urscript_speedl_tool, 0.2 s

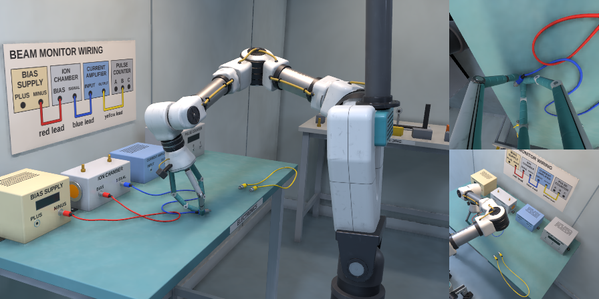R -54 514 1267, 33 93 15, -48 2 88, 5, tips 0 -19 198, 1 2 198, -6 1 200. Base. Camera 525, 1 26 97, 100 -4 0

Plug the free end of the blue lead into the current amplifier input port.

speedl(in_tool([-0.017, -0.004, -0.053, 0.00, 0.00, 0.00]), a=5)
rq_move(212)
set_thumb([0.000, -0.047, 0.023])
set_index([0.052, 0.027, 0.041])
set_middle([-0.052, 0.027, 0.043])
set_base([0.000, 0.000, 0.00])
